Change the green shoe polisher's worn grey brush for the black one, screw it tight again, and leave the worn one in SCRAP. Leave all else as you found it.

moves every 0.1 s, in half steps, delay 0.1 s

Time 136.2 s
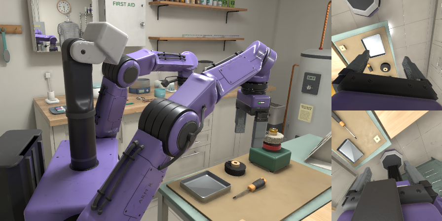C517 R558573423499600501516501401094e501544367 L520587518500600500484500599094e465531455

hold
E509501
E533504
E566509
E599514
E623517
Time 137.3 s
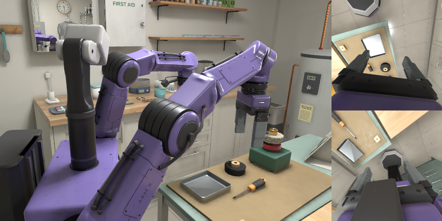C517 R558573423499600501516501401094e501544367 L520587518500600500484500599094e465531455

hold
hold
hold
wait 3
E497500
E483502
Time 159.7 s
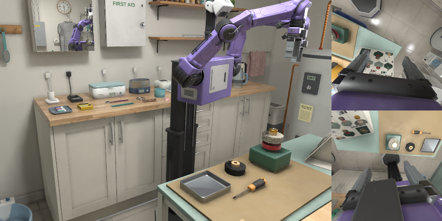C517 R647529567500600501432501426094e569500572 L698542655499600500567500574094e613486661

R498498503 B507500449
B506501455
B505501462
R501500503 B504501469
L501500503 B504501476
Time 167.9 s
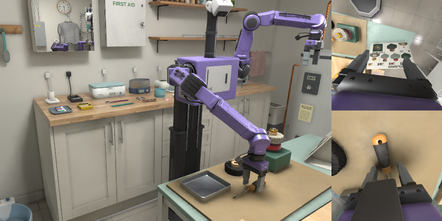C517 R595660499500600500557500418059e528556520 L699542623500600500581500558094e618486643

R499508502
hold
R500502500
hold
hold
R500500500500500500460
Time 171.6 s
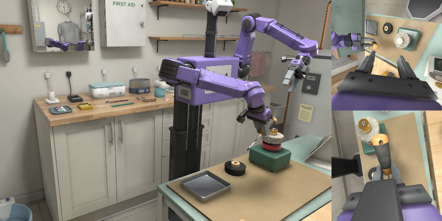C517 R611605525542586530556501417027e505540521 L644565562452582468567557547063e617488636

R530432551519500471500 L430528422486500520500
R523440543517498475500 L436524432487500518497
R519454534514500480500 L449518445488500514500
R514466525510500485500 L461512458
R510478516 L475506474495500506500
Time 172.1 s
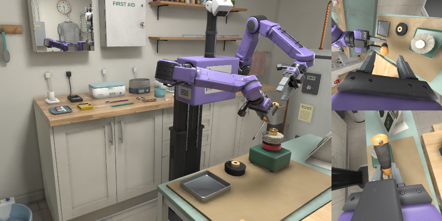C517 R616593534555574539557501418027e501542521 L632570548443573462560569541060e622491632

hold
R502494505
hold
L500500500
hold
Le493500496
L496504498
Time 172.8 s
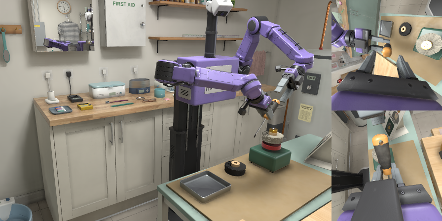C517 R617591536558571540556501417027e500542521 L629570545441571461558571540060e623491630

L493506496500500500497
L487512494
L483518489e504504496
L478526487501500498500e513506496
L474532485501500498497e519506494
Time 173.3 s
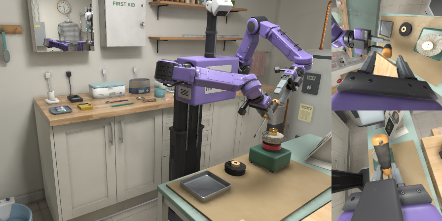C517 R617591536558571540556501417027e500542521 L628572544441571461558571540057e622492629

L471534483e513508488
L469536482e504510484
L467538481501500498500e506512483
L468536479499500497497e511512483
L472532479e511512483
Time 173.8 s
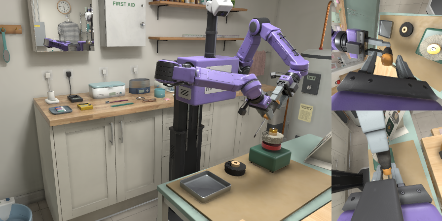C517 R617591536557571540556501417027e500542521 L622579541442572461559570540054e625494626

L475528483501500498500e504510484
L482522487
L485516490
hold
hold
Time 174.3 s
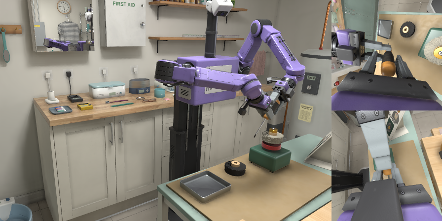C517 R617591536558571540556501417027e500542521 L618584537443572462560569541051e626496623

hold
hold
L502502501498500499489
L501502503498500499460
L501500503500500500460
L499498502500500500490
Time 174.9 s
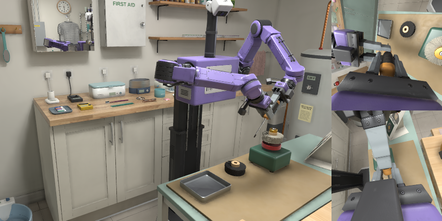C517 R617591536558571540557501418027e500542521 L617585537443573461560569541031e626496623

L500498500500500500490
L498498499500500500490
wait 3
R502502501500500500533
hold
hold
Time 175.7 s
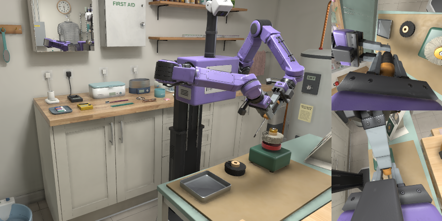C517 R617591536558571540557501418029e500542521 L617585537444573462560568541031e625496623

hold
hold
hold
L504496504501500498500
L509490509503500495500e499494511
L513484513507500490500e492488516
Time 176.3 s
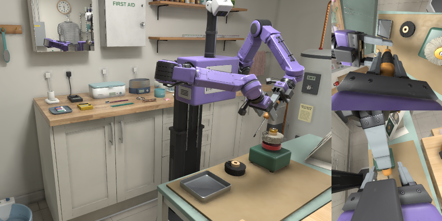C517 R617591536558571540557501418060e501542521 L617585537444573462561568541031e625496623

L518478518510500485500e487486518
L525474522514500480500e480484521
L529470526517500475500e478482525
L533468528518500473500e480482526
L535464529519500471500e480484526
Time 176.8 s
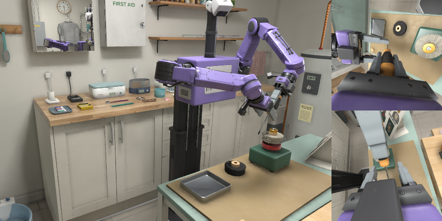C517 R617591536558571540557501418060e501542521 L622580541453582468568557546031e623493627

L536466531519500471500e481486524
L535468533519500471500e484488523
L532472534519500471500e485488521
L529478535521500472500e487490518
L525484535521500472500e487492513
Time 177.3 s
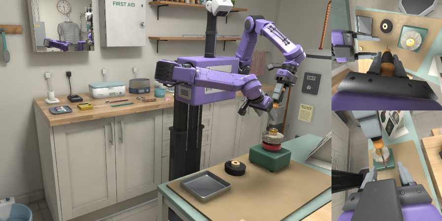C517 R617591536558571540557501418060e500542521 L628575547468592478576539552031e619490632

L523492534521498472500e486494511
L521496538519498471500e485494512
L519500539519500471500e486494511
L515500537518500473500e484496510
L513500531516500477500e486496506
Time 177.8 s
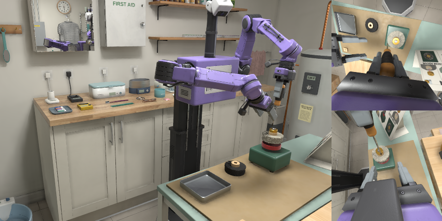C517 R617591536558571540557501418060e501542521 L633573555488599492582514556031e616489634

L510500525512500481500e491498504
L509502518509500487500e496498504
L505502512
hold
hold
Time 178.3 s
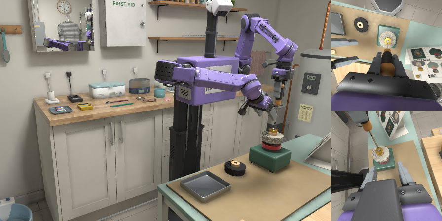C517 R617591536558571540557501418060e501542521 L634574559499600500582501557031e615488635

hold
hold
L499502502e513500502
L497504501e519500503
L496508503501502498500e521500502
L496510503e520500501
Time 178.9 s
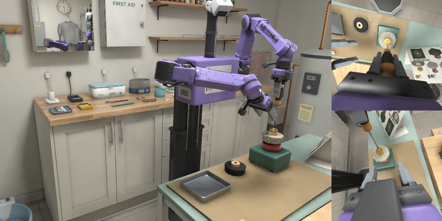C517 R617591536558571540557501418060e500542521 L634574559499600500582501557031e616488636

L498512504e520500501
L496510503e520500501
L498508504e520502501
hold
hold
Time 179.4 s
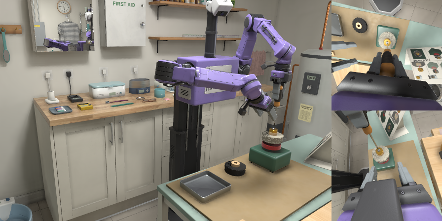C517 R617591536558571540557501418060e500542521 L634576560500600500583500556031e620488636

L500500500
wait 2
L501502498
L499504497
L500504496
L500504496
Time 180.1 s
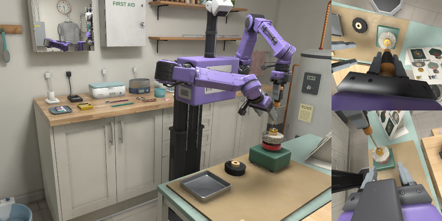C517 R617591536558571540557501418060e500542521 L634577560500600500583500556031e621489636

hold
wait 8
L500498500
hold
hold
L500498500
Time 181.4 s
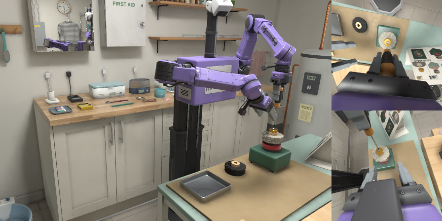C517 R617591536558571540557501418060e500542521 L634577559500600500583500556031e621489635

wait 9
L500500500
L500502500
L500504500
L499504502
L499504502
L499504502
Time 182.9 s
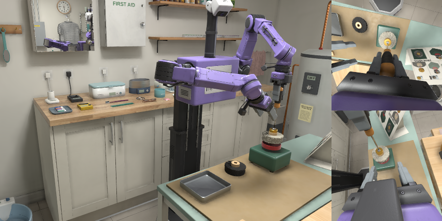C517 R617591536558571540557501418060e500542521 L634578559500600500583500556031e621489635

L500504500
L500504500
L500504500
L500504500
hold
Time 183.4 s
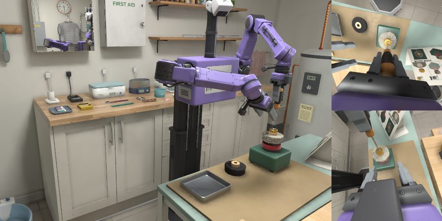C517 R617591536558571540557501418060e500542521 L634579559500600500583500556031e621489635

L500504500
L500504500
L500504500
L500504500500500500500
L500500500
R500500500
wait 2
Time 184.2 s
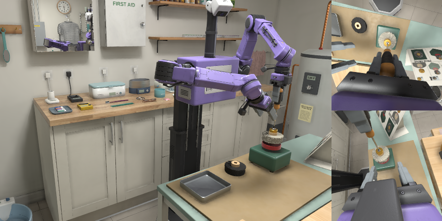C517 R617591536558571540557501418060e500542521 L634579559500600501583500556031e621489634

hold
hold
L500500500
L500502500
L500504500
L500506500
hold
L500504500
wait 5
L501504498
hold
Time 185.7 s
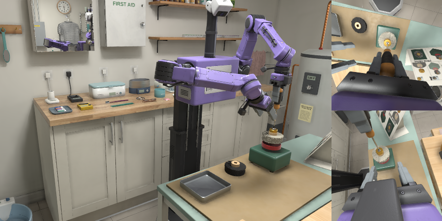C517 R617591536558571540557501418060e500542521 L634579559500600501583499556031e621489634

hold
L501502498
hold
L501504498
hold
L500504500
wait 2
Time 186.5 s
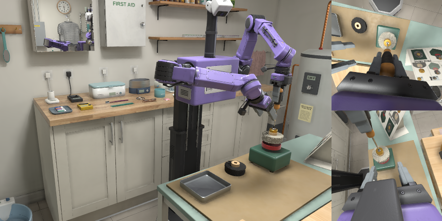C517 R617591536558571540557501418060e500542521 L634579559500600501583499556031e621490634

L502504501
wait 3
L500502500
hold
hold
L498504499
hold
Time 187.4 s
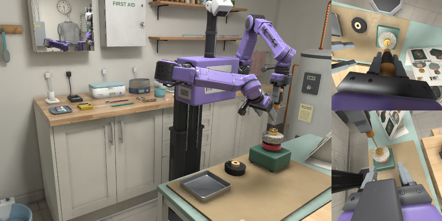C517 R617591536558571540557501418060e500542521 L634579559500600501583500556031e621489634

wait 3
L501504498
hold
hold
L500502500
hold
L500504500
hold
hold
L502500501
L500498500
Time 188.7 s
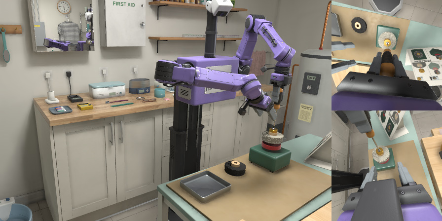C517 R617591536558571540557501418060e500542521 L634579559500600501583499556030e621489634

L502496501499500502500
L504494504496500503500
L503492504
hold
hold
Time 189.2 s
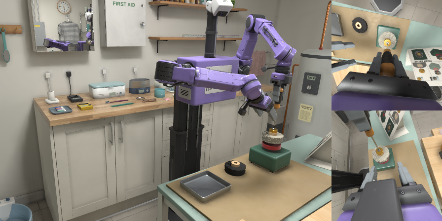C517 R617591536558571540557501418060e500542521 L634579559499600500583501556031e621489635

hold
L500498500
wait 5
L500498500
L500496500
L499492502
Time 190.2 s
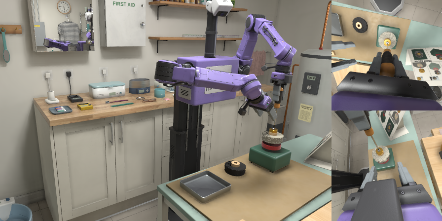C517 R617591536558571540557501418060e500542521 L634578559499600499583501556030e622489636

L499492502
L499492502
hold
hold
hold
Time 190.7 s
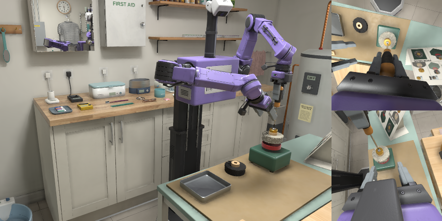C517 R617591536558571540557501418060e500542521 L634577560499600499583501556030e621489636

L500500500500520500500
L500500500500556500500
L499500502500590500500
L501498503500612500500
L501498498502620501500
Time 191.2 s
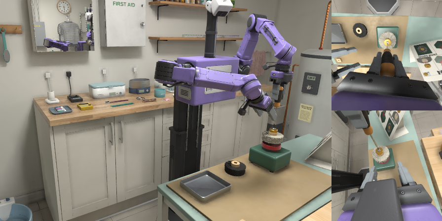C517 R617591536558571540557501418060e500542521 L634577560499600500593501536030e625489637

L501498498502624501500
L501500498502624501500
L502500501499624502500
L502500501499624502500
L502498501499624502500
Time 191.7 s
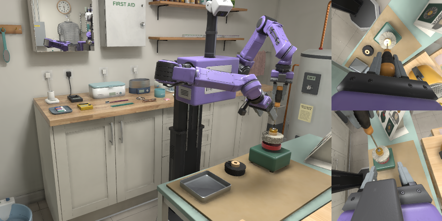C517 R617591536558571540557501418060e500542521 L634577560499600502589502454031e639492638

L500498500500624500500
L500498500500624500500
L500500500500624500500e562540497
L500500500500624500500
L504500502499624502500
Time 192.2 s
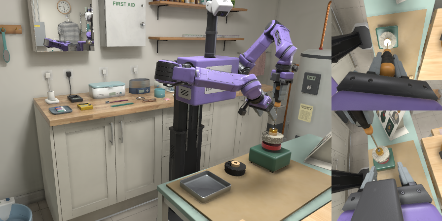C517 R617591536558571540557501418060e500542521 L634577560500600502524502403031e651499638

L504498502499624502500
L502498501499624502500
L500500500500624500500
L498500499500624500500e542546492
L498500499500624500500
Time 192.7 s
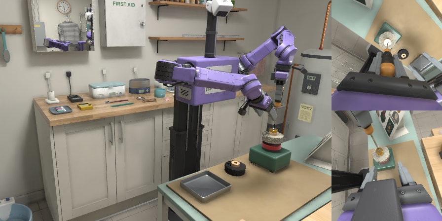C517 R617591536558571540557501418060e500542521 L635577560501600502443502418030e661507637

L498500499500624500500
L500500500500624500500
L504500502499624502500
L502500501499624502500e532552494
L500500500500624500500
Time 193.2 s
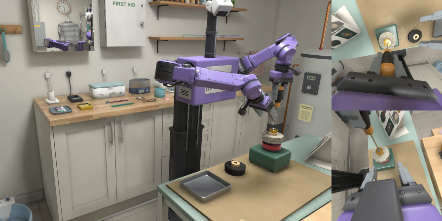C517 R617591536558571540557501418060e500542521 L635577560502600501401502489030e668516636

L500500500500624500500
L500500500500624500500
L498500499500624500500e524556488
L498500499500604500500
L500500500500568500500
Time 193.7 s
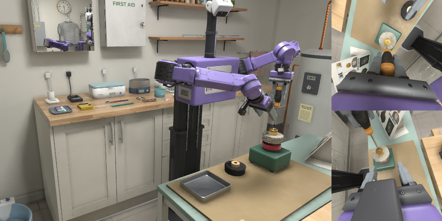C517 R617591536558571540557501418060e500542521 L635577560502600499426502567030e673525634

Le507524495
hold
hold
L500498500500502500500
hold
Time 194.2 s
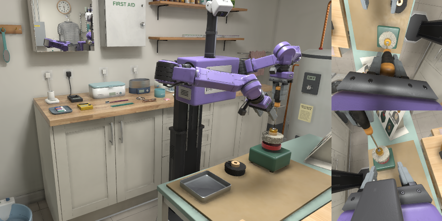C517 R617591536558571540557501418060e500542521 L635577559501600498449502586030e675531633

hold
hold
L497500501
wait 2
L499500502e503506499
Le504510497
hold
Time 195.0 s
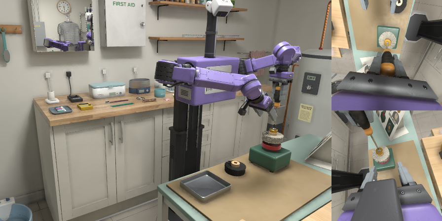C517 R617591536558571540557501418060e500542521 L635577559501600498450502586030e675531633

hold
hold
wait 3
L500502500
L500504500
L500506500
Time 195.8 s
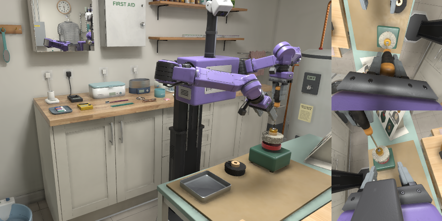C517 R617591536558571540557501418060e500542521 L635577559501600498450502586030e676532633

L500506500
L499506502
L499506502
L500506500
L500506500
